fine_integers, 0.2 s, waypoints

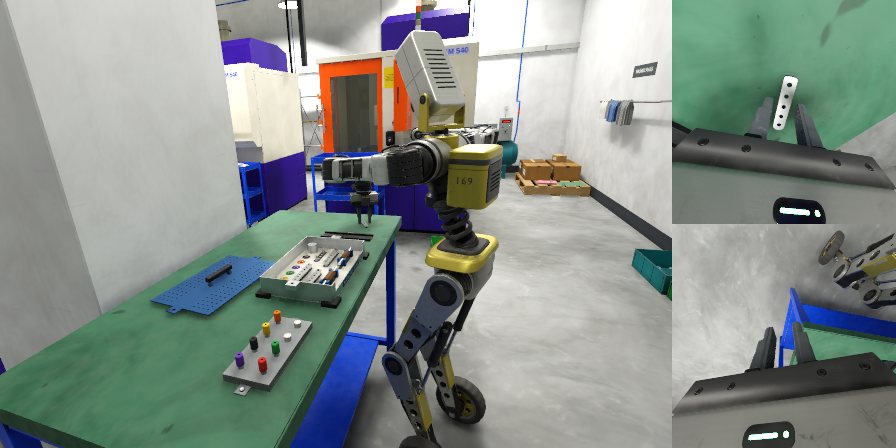R 300 -385 147, 0 0 -100, -68 73 0, 24. L 410 -120 18, 0 0 -100, -69 -72 0, 31. Base. Camera -376 1051 478, 60 -74 -32, -79 -61 -5
30027,-38489,14721,-11486,29229,32,2410,41023,-11965,1835,29173,-11651,-3,3127,0,0,0

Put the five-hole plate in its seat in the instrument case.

30019,-38483,14723,-11488,29228,32,2410,40977,-11865,1342,29177,-11648,13,3127,1,1,-2
